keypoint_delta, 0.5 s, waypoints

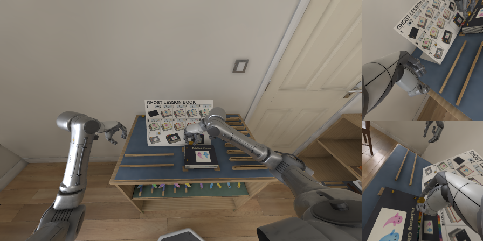R 57 561 436, 1 100 0, -96 1 28, 10, tips 15 32 134, 16 67 135, 7 48 67, -11 46 60. L -334 510 420, 0 100 0, -51 0 -86, 33, tips 15 -26 134, 26 -75 135, 7 -75 136, -11 -43 71. Base. Head -12 41. Camera 1464, 0 67 75, 100 0 0

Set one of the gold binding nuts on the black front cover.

R475512500489500503508499498t500515496i502486496m500500500r500499501 L500500500498500496503500504t500500500i500500500m500500500r500500500 B500500500
